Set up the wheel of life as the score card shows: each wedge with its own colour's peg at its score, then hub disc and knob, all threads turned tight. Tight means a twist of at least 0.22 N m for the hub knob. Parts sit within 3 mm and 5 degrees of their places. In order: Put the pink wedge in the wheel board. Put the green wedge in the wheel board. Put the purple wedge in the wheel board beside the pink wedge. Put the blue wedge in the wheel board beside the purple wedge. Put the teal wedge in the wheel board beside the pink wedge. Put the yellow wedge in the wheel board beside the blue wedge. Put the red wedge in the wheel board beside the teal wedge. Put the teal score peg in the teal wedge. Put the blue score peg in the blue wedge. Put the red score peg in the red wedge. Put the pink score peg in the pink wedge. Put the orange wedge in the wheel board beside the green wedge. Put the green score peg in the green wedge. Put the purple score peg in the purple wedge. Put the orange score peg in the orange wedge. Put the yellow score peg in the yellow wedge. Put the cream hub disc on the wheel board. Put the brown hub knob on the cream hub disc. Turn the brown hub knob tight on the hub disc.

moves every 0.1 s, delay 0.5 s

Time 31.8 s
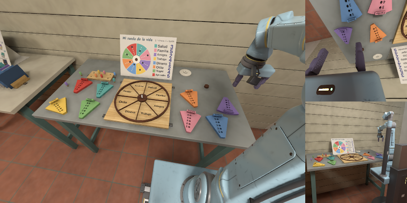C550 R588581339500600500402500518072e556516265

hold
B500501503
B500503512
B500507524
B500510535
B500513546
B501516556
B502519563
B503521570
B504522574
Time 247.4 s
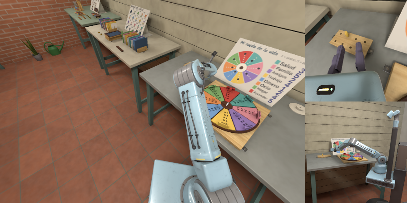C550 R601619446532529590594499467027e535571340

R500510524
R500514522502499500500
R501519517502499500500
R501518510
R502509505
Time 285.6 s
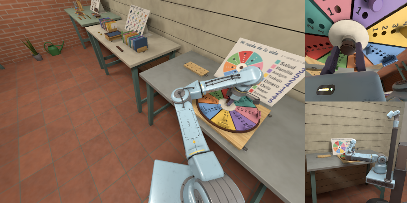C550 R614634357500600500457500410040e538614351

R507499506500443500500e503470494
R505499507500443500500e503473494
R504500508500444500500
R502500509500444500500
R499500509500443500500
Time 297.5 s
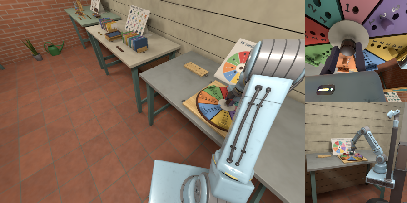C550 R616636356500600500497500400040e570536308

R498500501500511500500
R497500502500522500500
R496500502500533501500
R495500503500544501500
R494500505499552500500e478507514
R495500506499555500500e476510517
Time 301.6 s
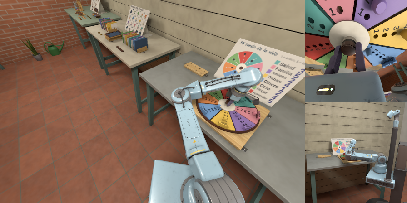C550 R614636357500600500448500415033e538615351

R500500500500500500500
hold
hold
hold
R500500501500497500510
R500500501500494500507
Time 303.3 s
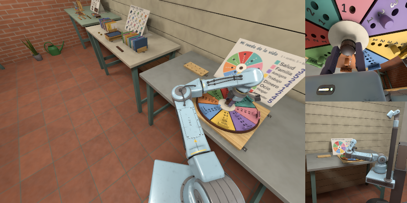C550 R616635356500600499497499400040e538608351

R503500509500446500500e504472492
R501500509500444500500e503471491
R499499508500444500500e503471490
R497499508500445500500e503472489
R495500508500445500500e503472488
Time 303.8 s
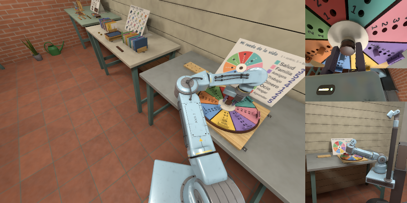C550 R620635358500600500586500448040e539592348

R494500507500445500500e503472487
R493500505500445500500e504473486
R492500503500445500500e504473485
R491499501500445500500e505474484
R491499499500445500500e506474483
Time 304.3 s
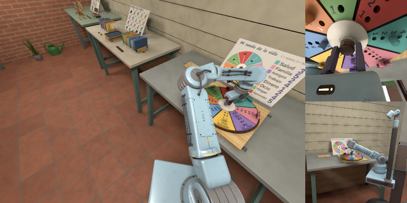C550 R620636363500600500588500548040e541576343

R491500498500445500500
R492500496500444500500
R493500494500445499500
R494500493500445499500e512478481
R495500492500445500500e513481482
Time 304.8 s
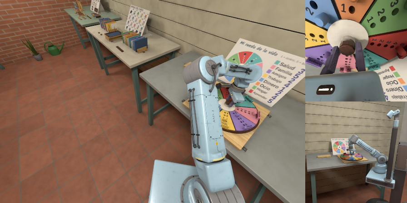C550 R616636365500600500502500600040e544561335

R497500491500444500500e516482482
R500499491500445500500
R501500491500445500500
R503500491500445500500
R504500492500444500500e520489484
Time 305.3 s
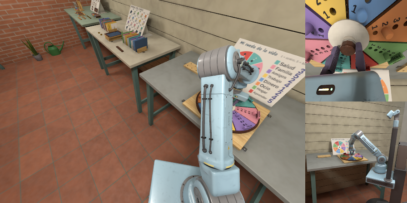C550 R612636363500600500415500552040e550548325

R506500494500446500500e519492487
R506500496500453500500e517495489
R506499498501462500500e514497491
R504500500501473500500
R503500500500484500500
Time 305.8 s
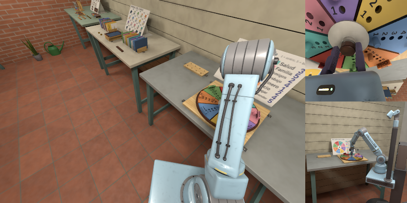C550 R612636358500600500413500451040e560539314

R502500500500492500500
hold
hold
hold
R499500501500505500460
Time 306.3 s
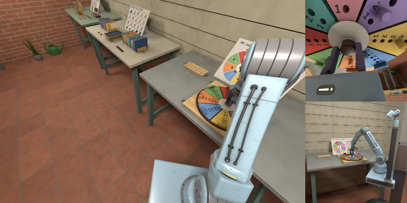C550 R615636356500600500474500403040e569536309

R498500502500511500500
R497500502500522500500
R496500502500534500500
R496500503500545500500
R496500505500552500500e479508515
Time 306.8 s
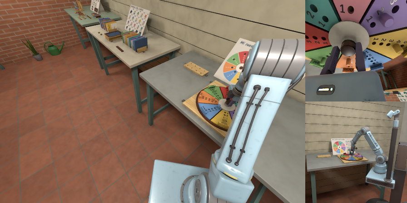C550 R616636356500600500480500402040e570536309

R497500506500555500500e477510518
R498500507500556500500e479512518
R499500507499555500500e481514517
R501500508499556500500e481517518
R503500507500555500500e482519520
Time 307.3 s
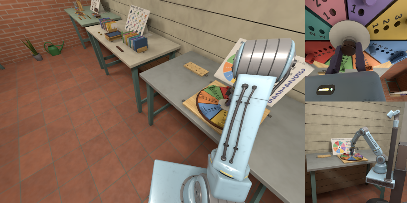C550 R613636358500600500428500430031e565537312

R504499507500555500500e483520520
R506499506500555500500e485522520
R507499505500556500500e486524520
R508499504500555500500
R508499502500555500500
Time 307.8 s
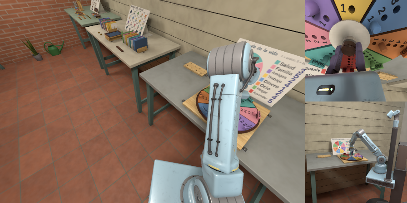C550 R612636362500600500404500528031e553544321

R509499501500556500500
R509499499500556500500e492529518
R508499498499555500500e492531517
R508499496499555500500e494530515
R507499495500555500500
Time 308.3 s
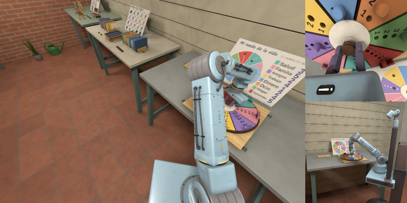C550 R615636364500600500476500597031e545556331

R506499494500556499500
R504499493500556500500
R502499493500556500500e496531512
R501499493500555500500e496532511
R499499493500554500500e497530509
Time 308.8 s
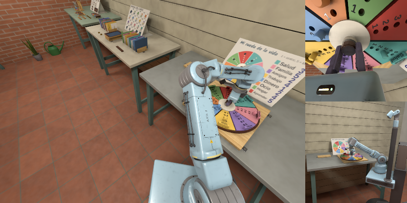C550 R619636363500600500572500569031e541571340

R498499494500547500500
R498499496500539500500
R498499497500530500500
R498499498500523500500
R499499499500517500500
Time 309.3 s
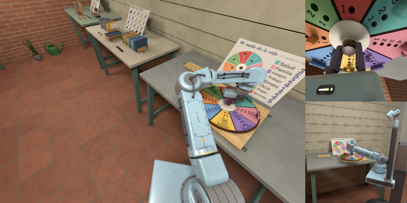C550 R620636360500600500596500472031e539587346

R499499499500512500500
hold
R500499500500503500500
hold
hold
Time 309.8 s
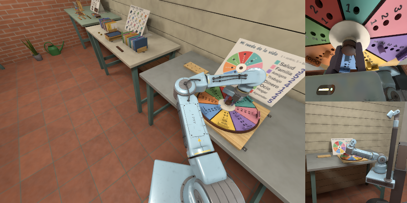C550 R619636358500600500564500423031e538597349

R500500500500500500500
hold
hold
hold
R500500500500500500511
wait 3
R500494500
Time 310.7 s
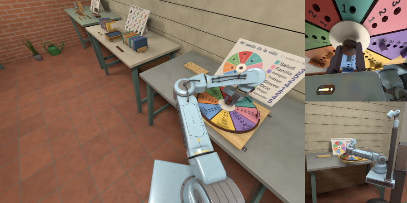C550 R618636358501600500558500419031e538598349

R500480500500500501500
R501464500
R504454502500500500500
R511454507
R519460514
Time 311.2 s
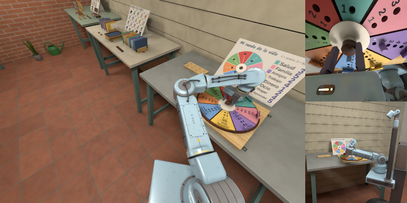C550 R619636357501600500558499419042e538598349

R524472518
R523489517
R517501513
R509503507
hold
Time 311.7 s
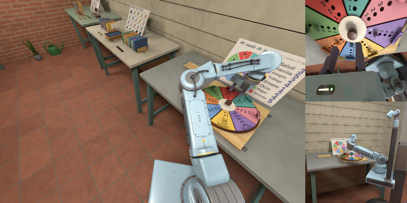C550 R622615360500600500558500418042e542583346

hold
hold
hold
hold
hold
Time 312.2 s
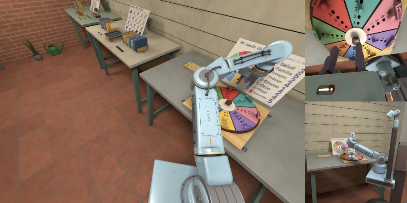C550 R631611366500600500558500418042e554580344

hold
hold
hold
hold
hold
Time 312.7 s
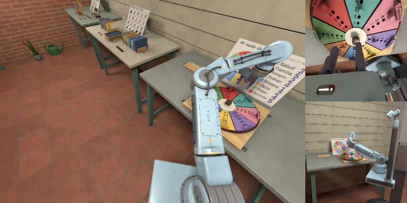C550 R631611366500600500558500418042e554580344

hold
hold
hold
hold
hold
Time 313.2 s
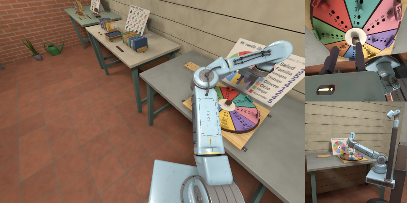C550 R631611366500600500558500418042e554580345

done
